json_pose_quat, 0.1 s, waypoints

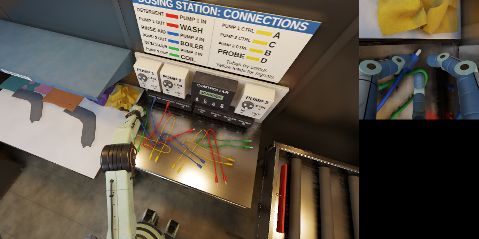R 655 379 938, 57 43 -70, 80 -48 36, 27, tips 0 -22 147, 18 11 146, -18 11 147. Base. Camera 199 -141 1909, 44 20 -88, 38 -93 -2
{"arm": {"position": [0.655, 0.379, 0.938], "rotation": [0.021, -0.769, -0.509, -0.388], "gripper": 0.027, "thumb": [0.000, -0.022, 0.147], "index": [0.018, 0.011, 0.146], "middle": [-0.018, 0.011, 0.147]}, "base": [0.000, 0.000, 0.000]}

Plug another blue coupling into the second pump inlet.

{"arm": {"position": [0.657, 0.380, 0.938], "rotation": [0.029, -0.761, -0.517, -0.391], "index": [0.018, 0.010, 0.147], "middle": [-0.018, 0.010, 0.147]}}
